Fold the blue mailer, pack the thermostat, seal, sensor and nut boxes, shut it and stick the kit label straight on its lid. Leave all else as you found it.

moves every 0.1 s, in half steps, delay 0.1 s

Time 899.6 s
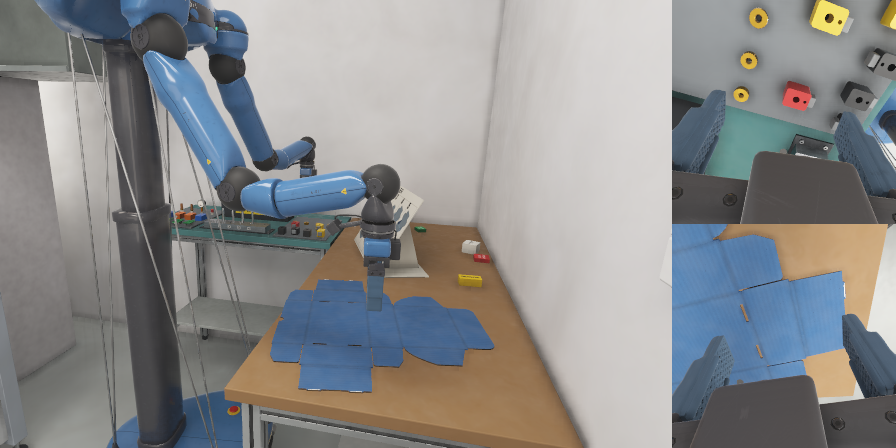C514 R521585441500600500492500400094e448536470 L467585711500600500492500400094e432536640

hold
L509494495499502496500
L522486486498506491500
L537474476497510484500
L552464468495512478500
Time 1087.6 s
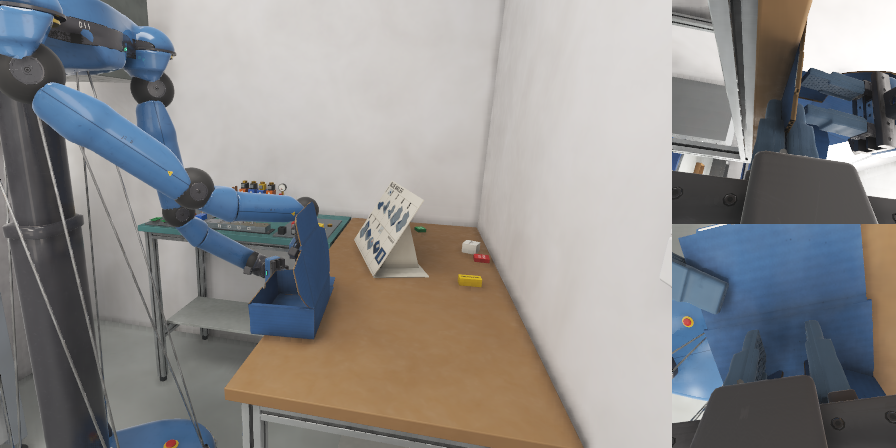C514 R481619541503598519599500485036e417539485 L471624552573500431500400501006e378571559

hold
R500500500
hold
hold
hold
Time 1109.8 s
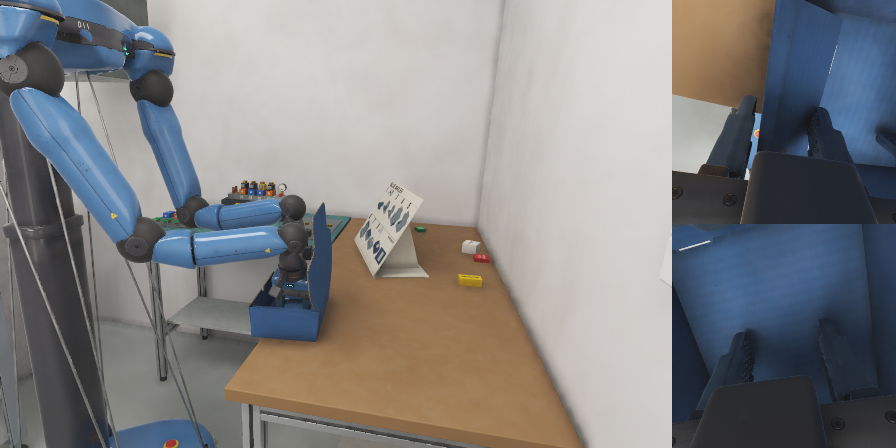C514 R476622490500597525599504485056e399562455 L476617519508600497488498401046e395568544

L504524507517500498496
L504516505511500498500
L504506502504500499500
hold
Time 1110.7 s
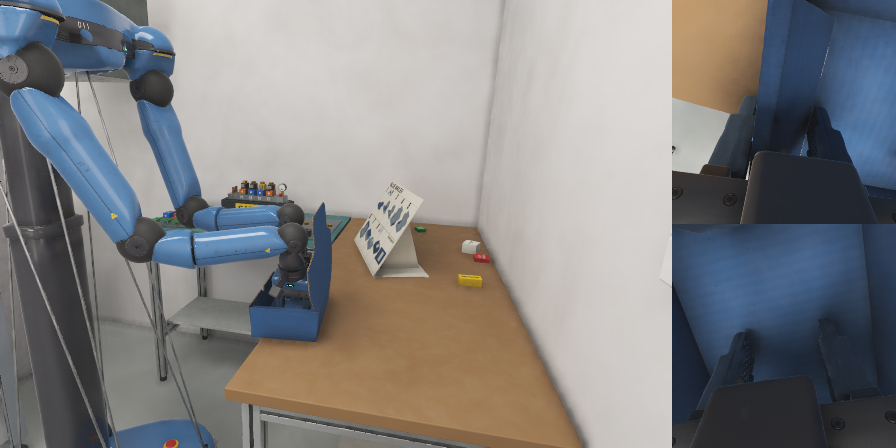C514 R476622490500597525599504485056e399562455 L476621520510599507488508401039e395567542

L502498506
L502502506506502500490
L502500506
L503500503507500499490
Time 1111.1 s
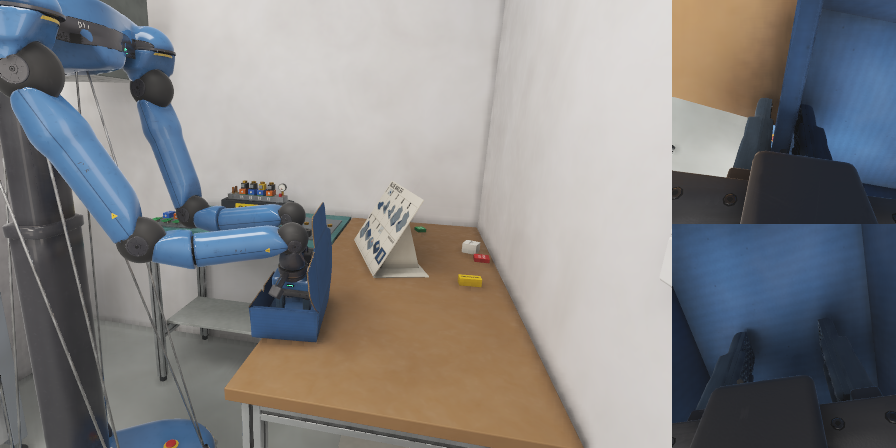C514 R476622489500597524599504484056e399562455 L477620522509599506488507401021e396567543

L503500503507500499490
L503500500504502499500
L503500500
L503500503503502500494
L503502503
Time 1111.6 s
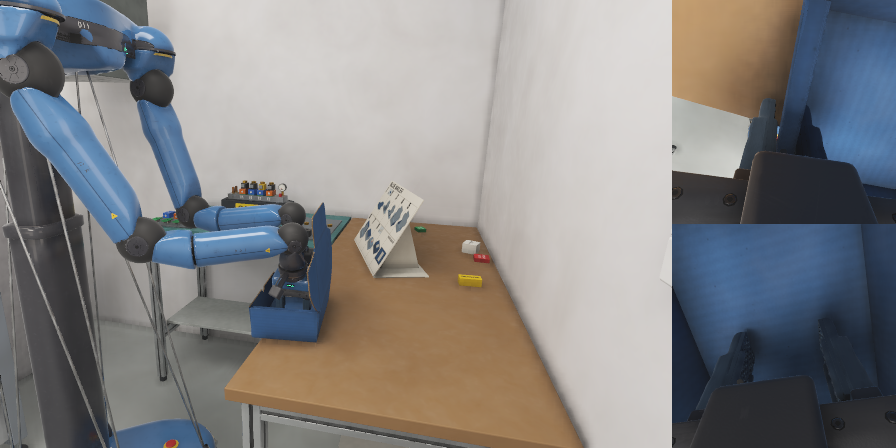C514 R476622489500597524599504484056e399562455 L477620523509599507488508401016e395567543

L500502503503500500500
L500504503
hold
R497510503
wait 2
L500504500500502500505
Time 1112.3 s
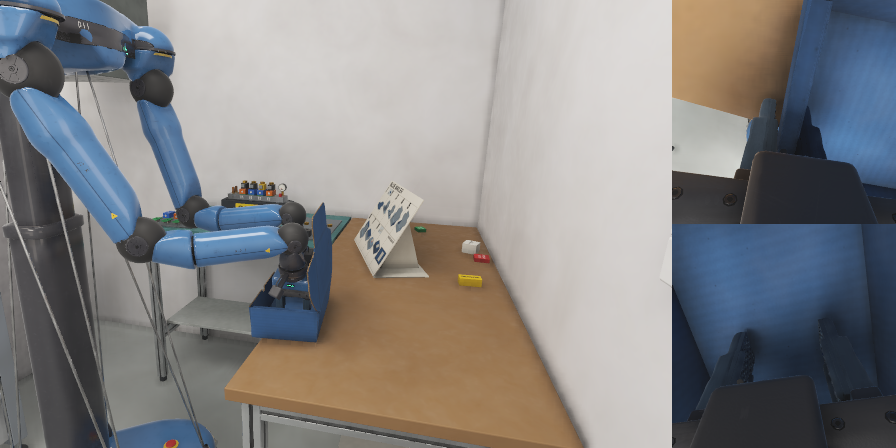C514 R476622489500597524599504484056e399562455 L477620523509599506489507401015e396567543

L499502498494502500500
L499502498493500501500
L500502500493500501516
hold
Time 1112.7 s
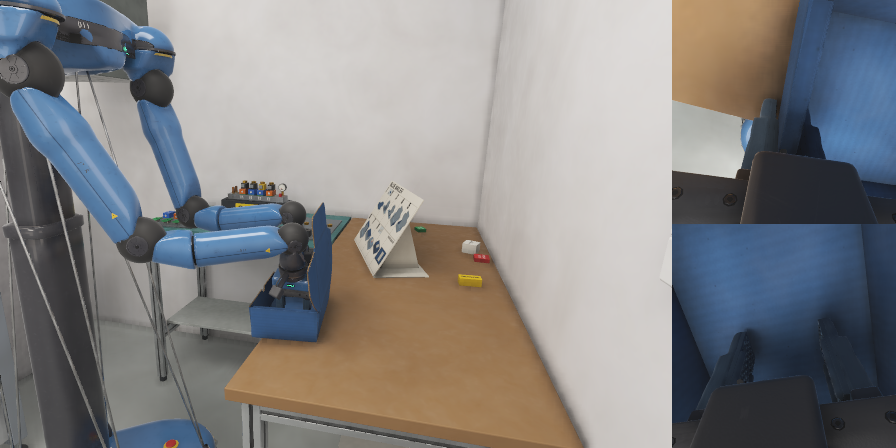C514 R476622489500597524599504484056e399562455 L477621522509600501489502401014e395568544

hold
hold
hold
hold
L502500499498500501500
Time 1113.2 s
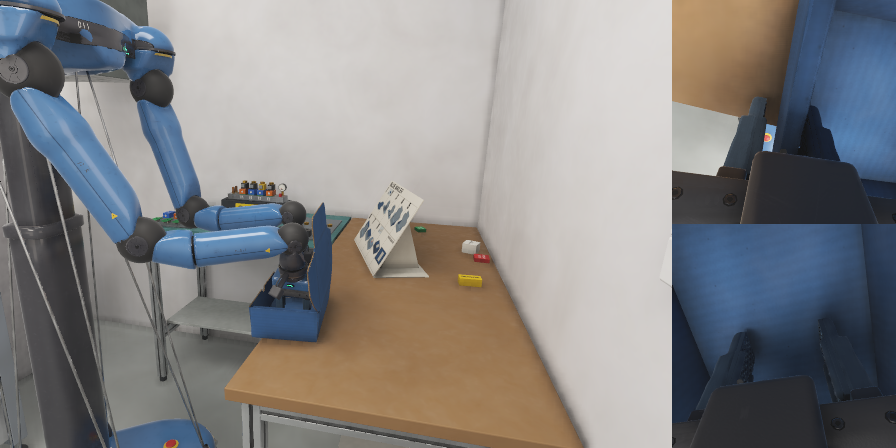C514 R476622489500597524599504484056e399562455 L476621522509600499488500401030e395568544

hold
L501494502
L501472502
L501450502
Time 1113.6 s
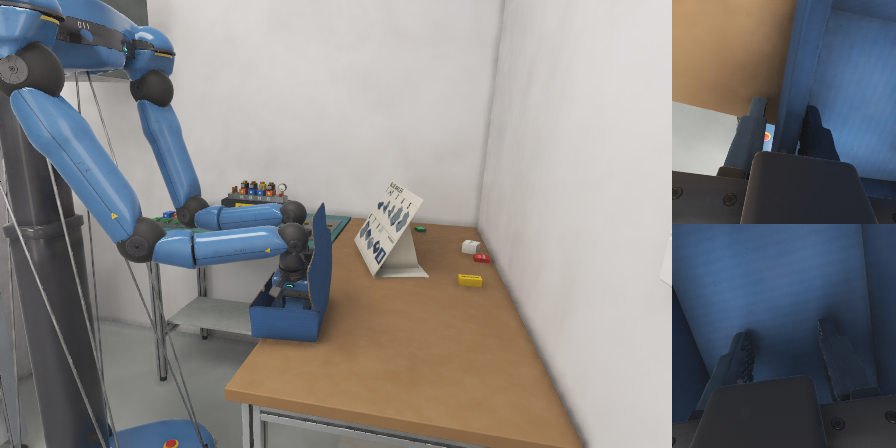C514 R476622489500597524599504484056e399562455 L476620522509600499488500401030e395568544

L501440502
L500438503
L498448501
L500460497
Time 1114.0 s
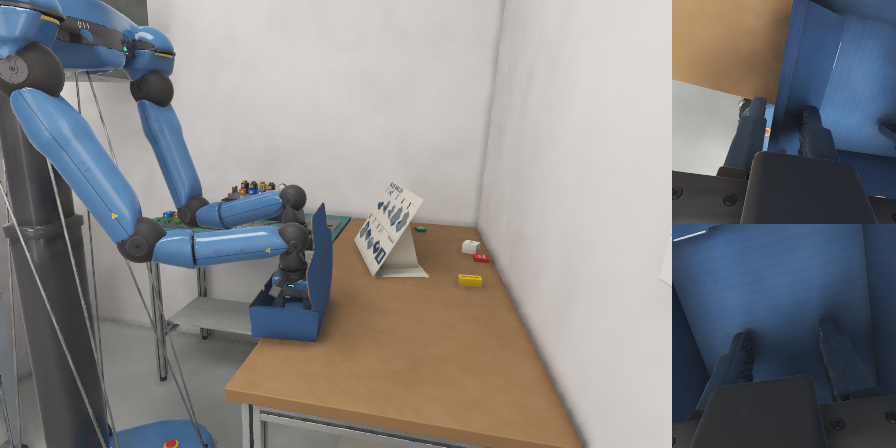C514 R476622489500597524599504485056e399562455 L476608522509600498488500401031e396567544

L501476483
L502488475
L500496482
hold
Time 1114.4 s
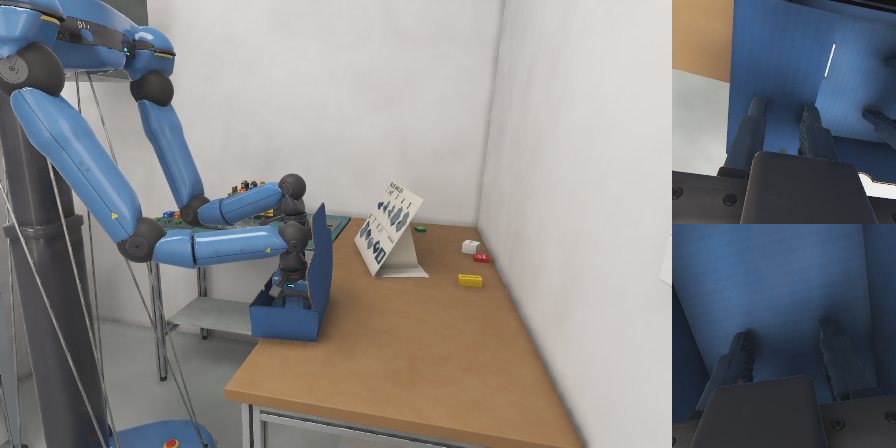C514 R476622489500597524599504485056e399562455 L476601519509600499488500401030e398566543

hold
hold
hold
hold
hold
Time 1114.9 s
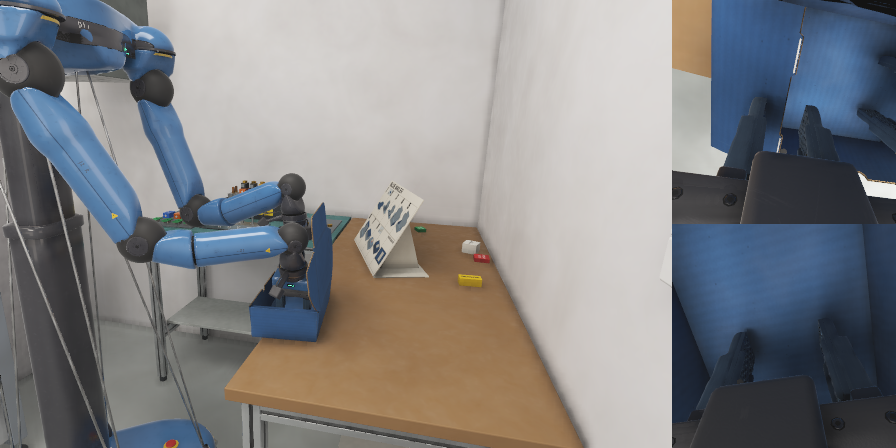C514 R476622489500597524599504485056e399562455 L476601519509600499488500401030e398566542

L500502500
hold
hold
hold
L503488510489500502540
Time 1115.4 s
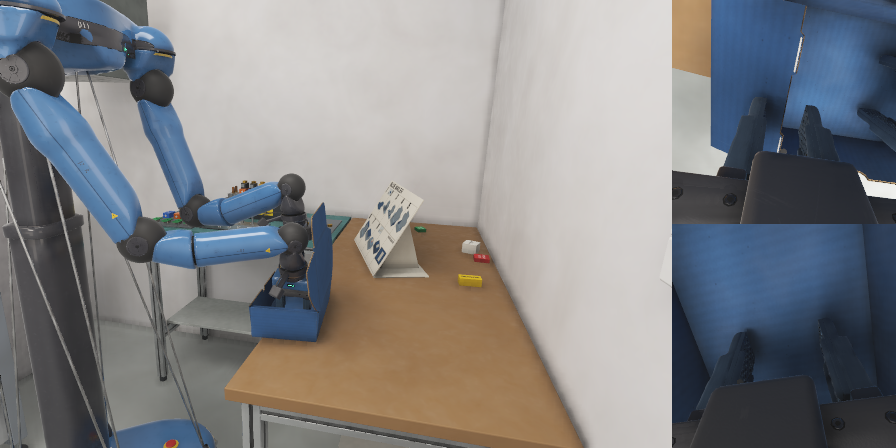C514 R476622489500597524599504485056e399562455 L476601519508600499488500401030e398566542

L504476520477500501540
L504484526473500502540
L504496529474502504540
L504504526474500504540
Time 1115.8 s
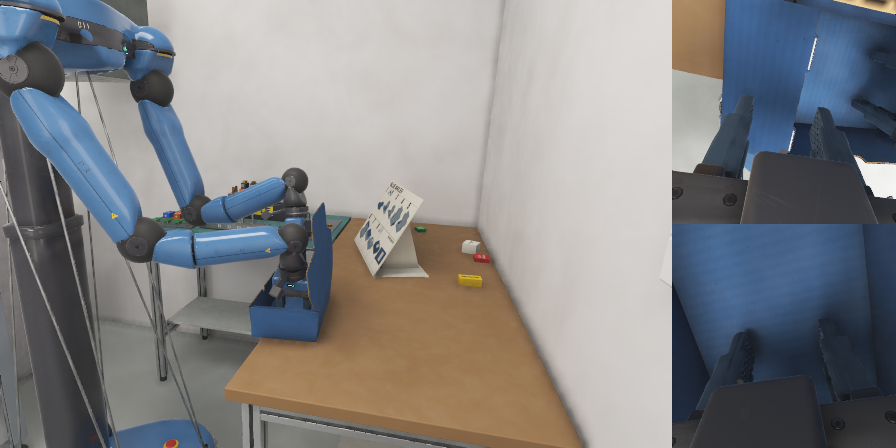C514 R476622489500597524599504485056e399562455 L476598523507598483488483402057e398567546

L504508520474500504529
L504510520474500504500
L503510519473500502500
L503514513473500502500
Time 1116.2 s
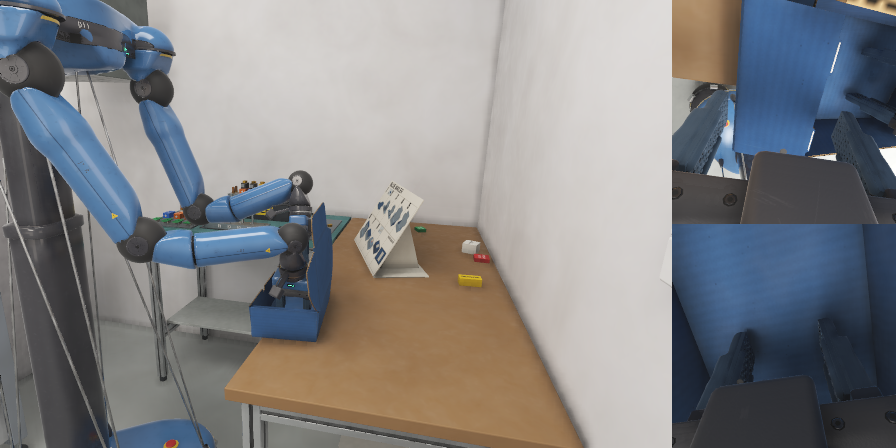C514 R476622489500597524599504485056e399562455 L477600528504593463489464407093e398567551

L505518509474500504500
L504520507474500504500
L502518506477500501500
L501510502486500502500
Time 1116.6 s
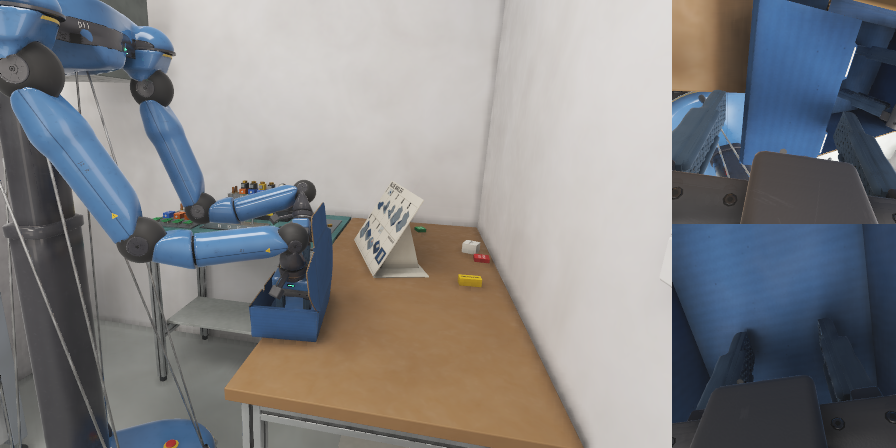C514 R476622489500597524599504485056e399562455 L477603530502584445490446417093e398567554

hold
hold
hold
L500502487
L498502473500500500492
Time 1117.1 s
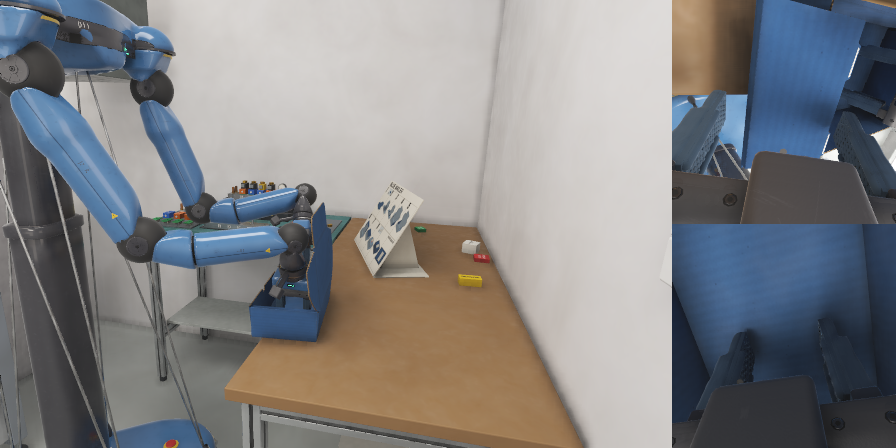C514 R476622489500597524599504485056e399562455 L477604530502581442490442419093e398567555

L495502467
L495500467503500500479
L499498469504500499500
L501502470504500499485
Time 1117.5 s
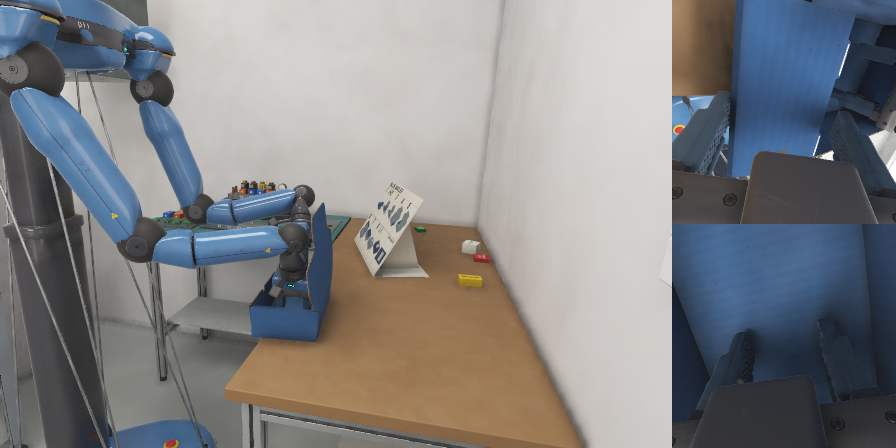C514 R476622489500597524599504485056e399562455 L476604524502582443490443418078e396568553

L499510474508500501500
L500516479514500498495
L501522486519500497500
L502526493521500497495
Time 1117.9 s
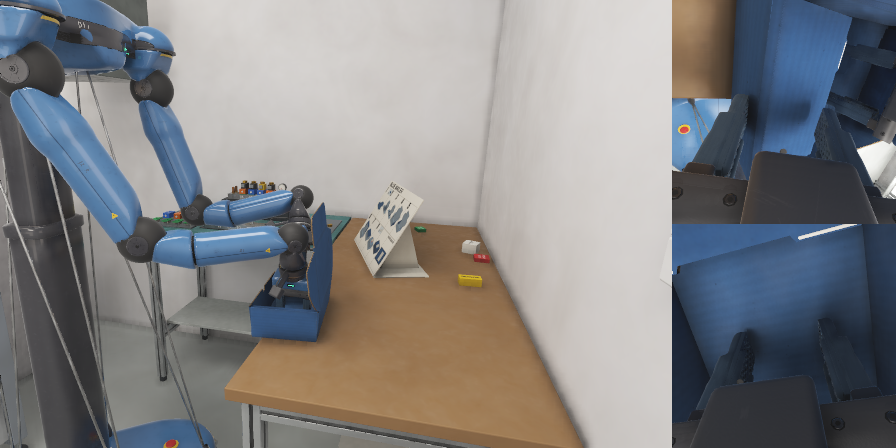C514 R476622489500597524599504485056e399562455 L476606518503586449489449415058e396568551

L500524497521500497500
L502520499521500497494
L501516502521500497500
L503514500521500497497
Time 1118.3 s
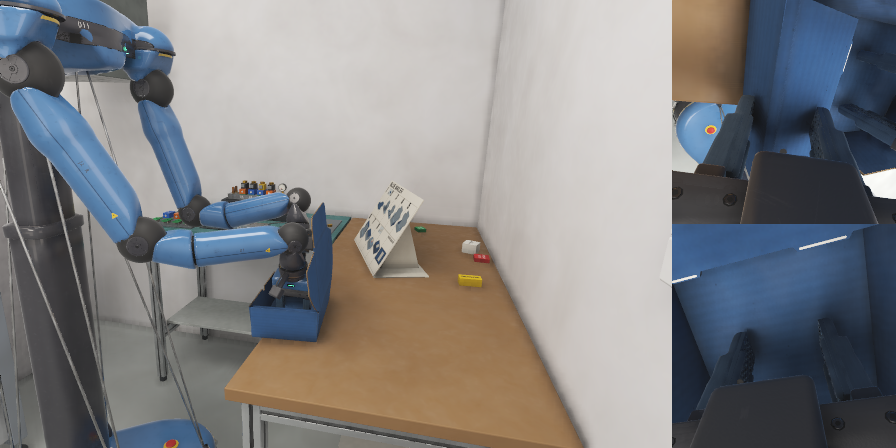C514 R476622489500597524599504485056e399562455 L476610518505593464488465407048e395568549

L501512502521498497500
L503512503521498497500
L502514506523500499500
L501514504523500499497
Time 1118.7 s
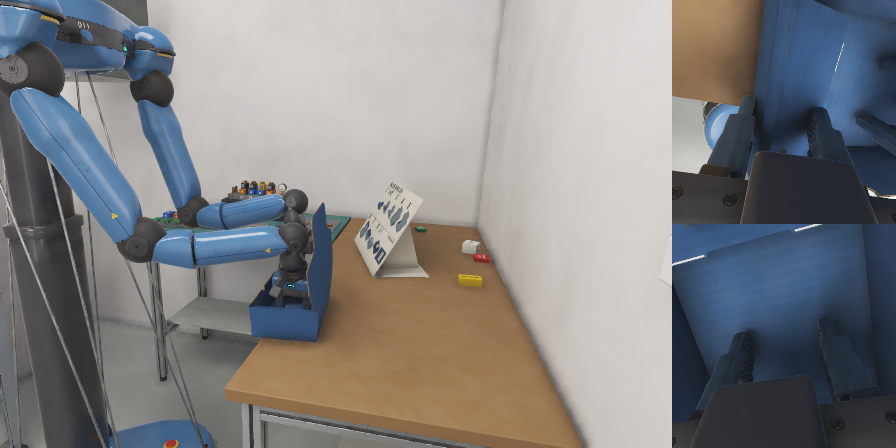C514 R476622489500597524599504485056e399562455 L476613518507598480488481402045e395568546

L503522503521500497500
L501530502521500497494
L501530504521500497500
L500526506520500499492
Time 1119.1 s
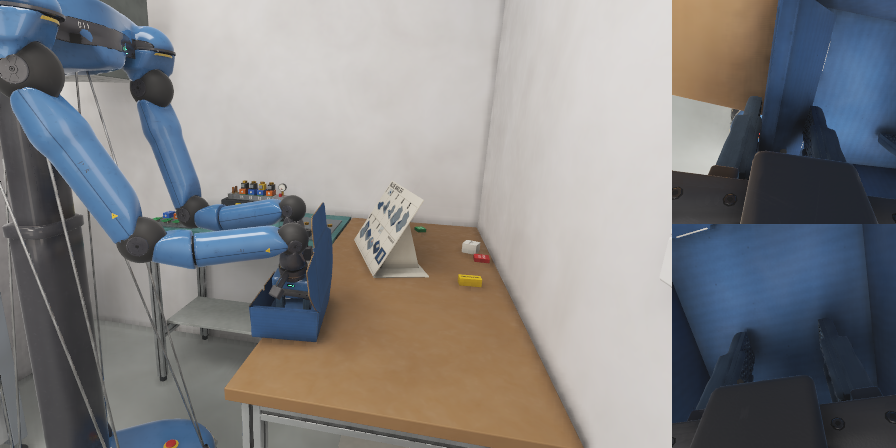C514 R476622489500597524599504485056e399562455 L476617519509600498488499401037e395568544

L501516507514500498500
L501510504508502501490
L502506506
L503504503503502500490
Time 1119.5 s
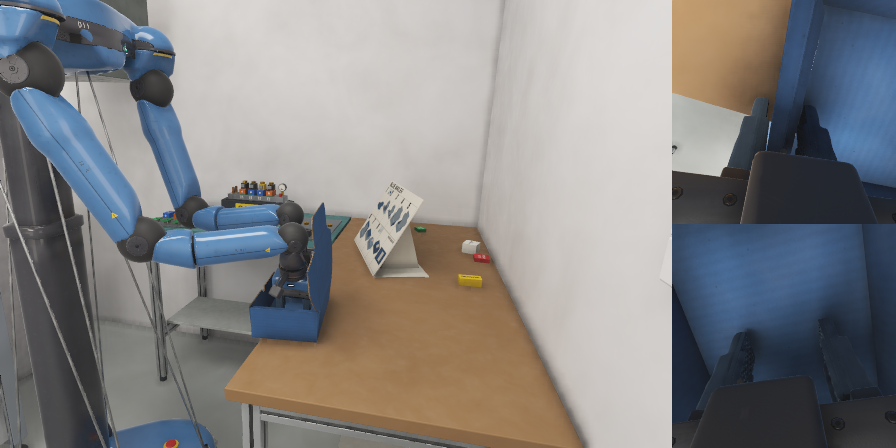C514 R476622489500597524599504484056e399562455 L476620522510599508489509401025e395567543

L501504504503500500490
L501504502503500500491
L501504502501502502492
L501502502501502502492
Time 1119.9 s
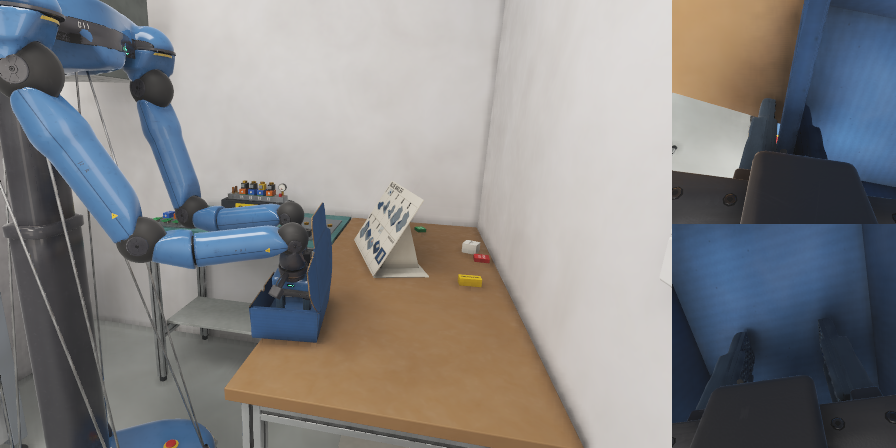C514 R476622489500597524599504484056e399562455 L476620523510599507489508401016e395568543

L501502502501502502492
L503502503501502502500
L503504503501502502500
L500504503501500502500
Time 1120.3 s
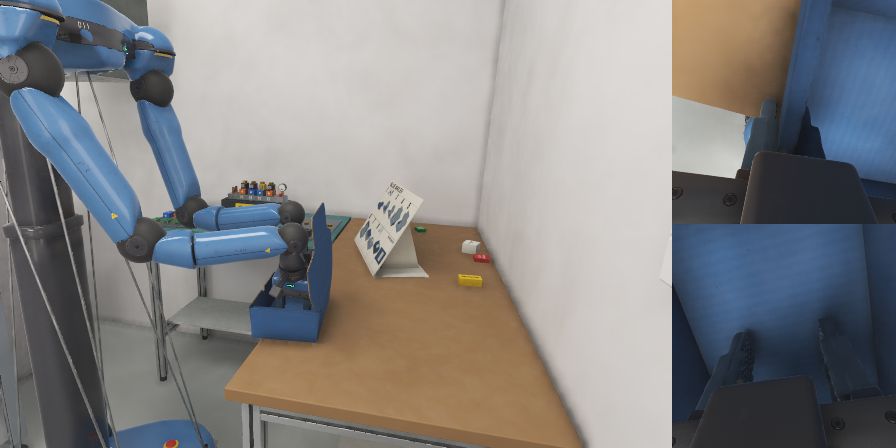C514 R476622489500597524599504484056e399562455 L476620522510599504488505401014e395568544

L500504503501500502500
L500504503
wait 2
L500504503506502500508
L503506503
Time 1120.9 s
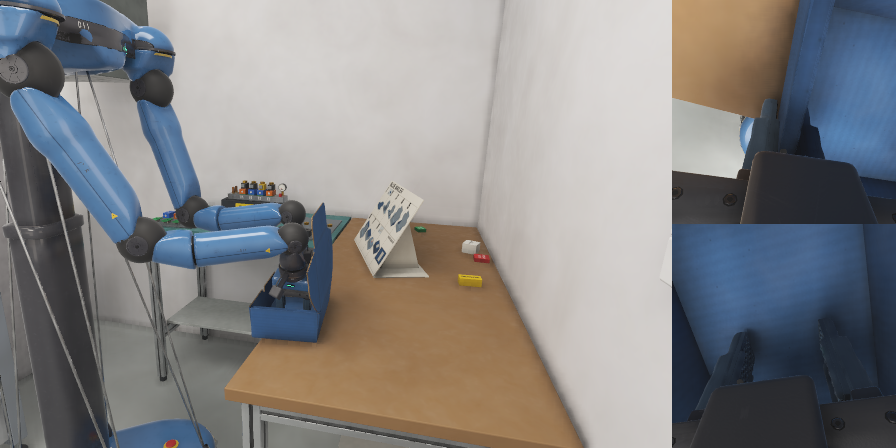C514 R476622489500597524599504485056e399562455 L476620522509600501489502401013e395568544

L501506502503502500500
L501508502
L501512502
L501514502501500502500
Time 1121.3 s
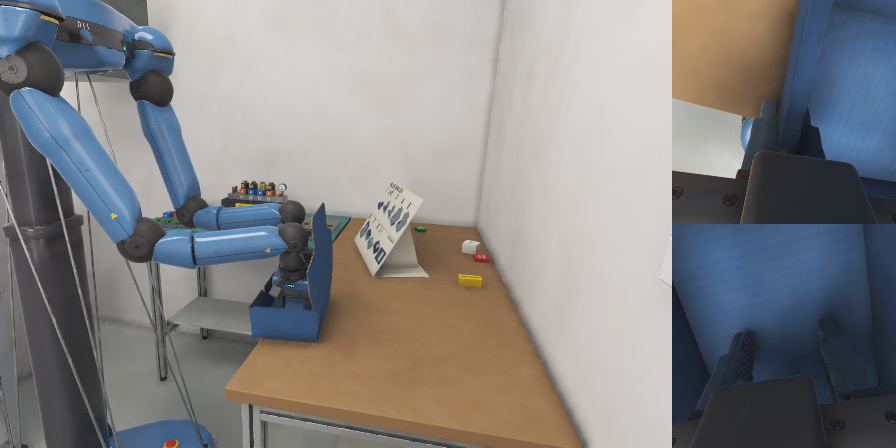C514 R476622489500597524599504485057e399562455 L476620522510600501488503401014e395568544

L501516502501500502508
L501516502
L501514502
L500512500
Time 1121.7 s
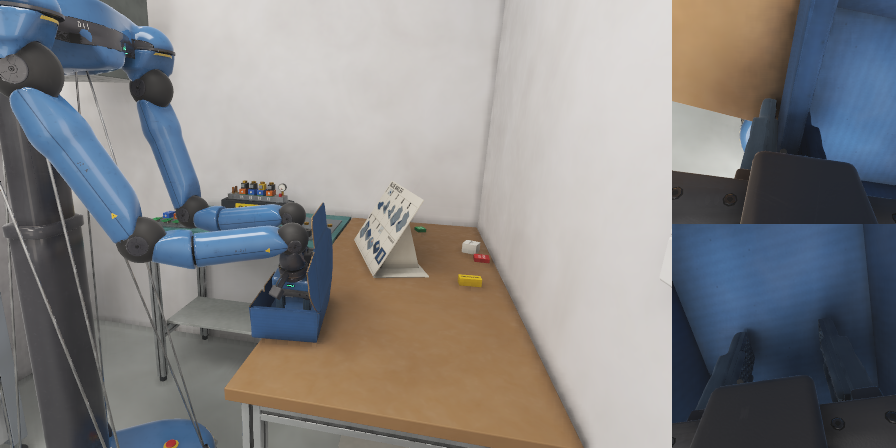C514 R476622489500597524599504485057e399562455 L476621522509600501488502401015e395568544

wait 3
L498508501501500502515
L498508501501500502503
L498506501
L500502500501500502514
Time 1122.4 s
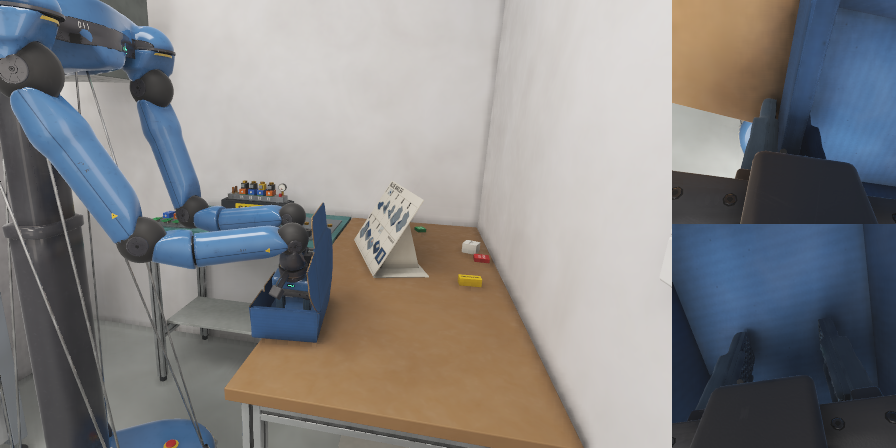C514 R476622489500597524599504485056e399562455 L476622522509600501488502401014e395568544

L500502500500500500500
L502498499497502500500
L500498500
L500498500497500500500
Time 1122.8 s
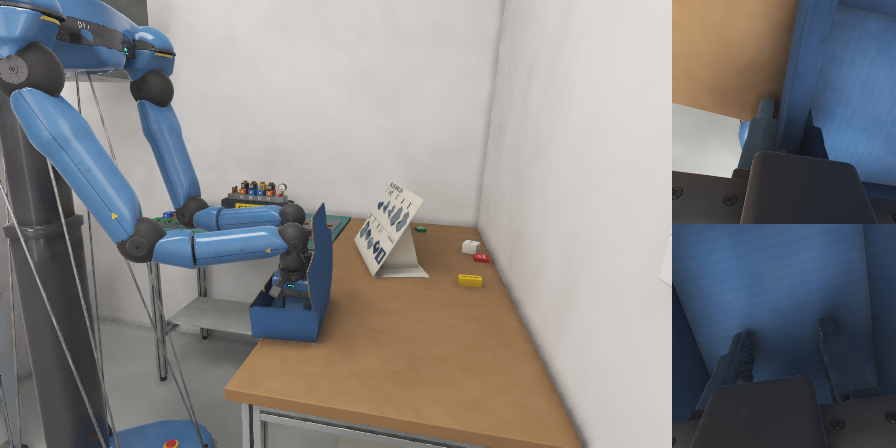C514 R476622489500597524599504485056e399562455 L476622522509600500488501401017e395568544

hold
L501500502498500501500
hold
hold
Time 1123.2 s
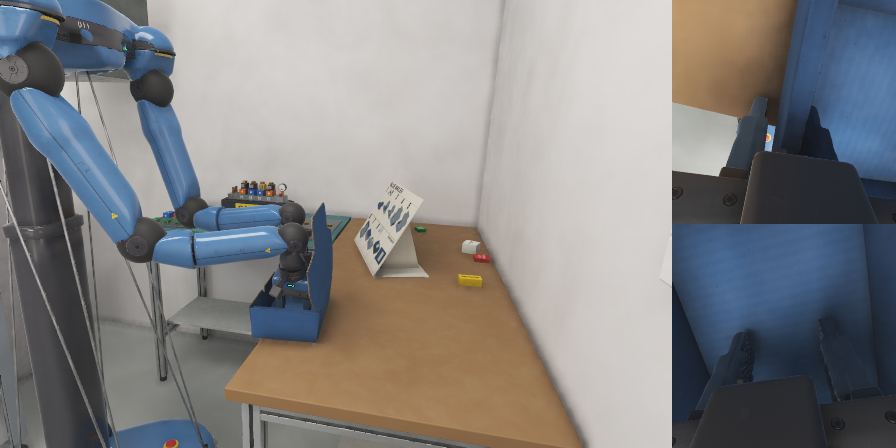C514 R476622489500597524599504485056e399562455 L476622522509600499488500401028e394568545

L502500499
hold
hold
hold
L500488500
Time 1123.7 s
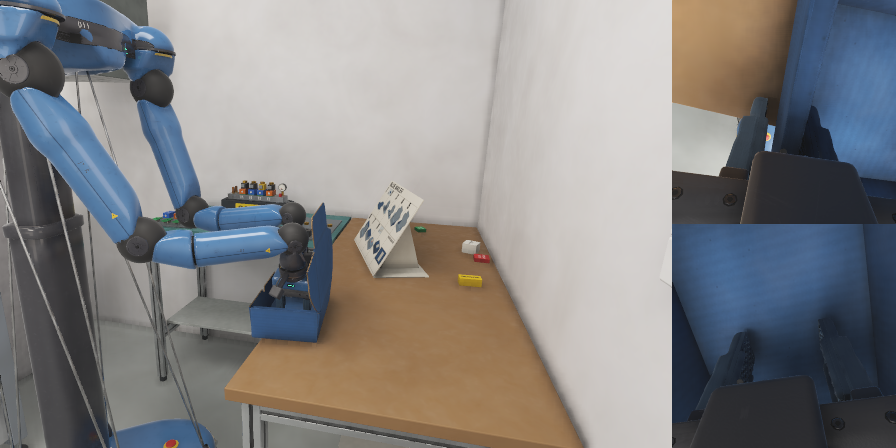C514 R476622489500597524599504485056e399562455 L476622522508600499488500401028e395568545

L502474499
L500458500
L501446502
L501442502
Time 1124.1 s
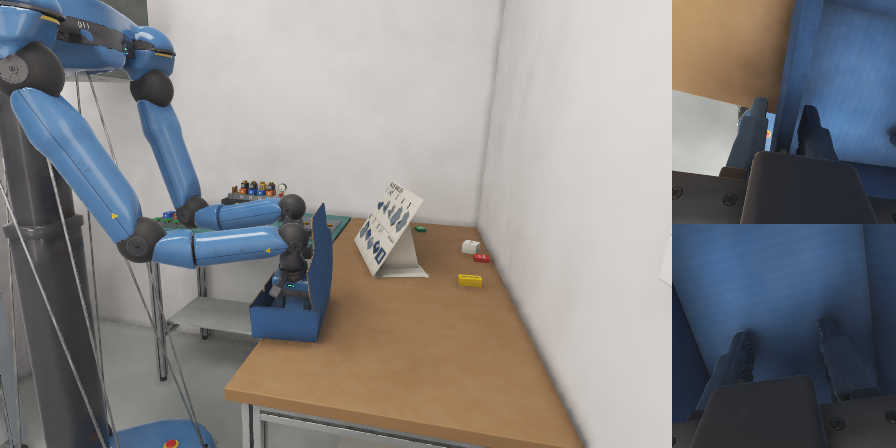C514 R476622489500597524599504485056e399562455 L476614522509600499488500401028e395568544

L503444500
L503456497
L502470493
L501484483
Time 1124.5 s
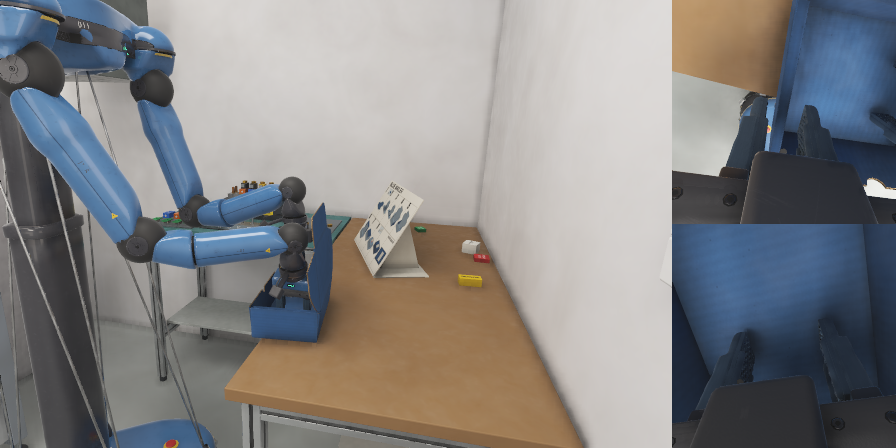C514 R476622489500597524599504485056e399562455 L476603521509600498488500401028e397567544

L499496474
L498506476
L498510483
L501514492
